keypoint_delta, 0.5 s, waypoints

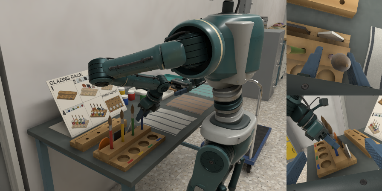R 124 419 1200, -77 9 -63, -63 0 78, 110. L -11 502 1071, -40 87 29, 59 0 81, 44. Base. Camera 614, 0 35 94, 100 1 0

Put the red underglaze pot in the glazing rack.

L503472497513508492513508492 B500500500
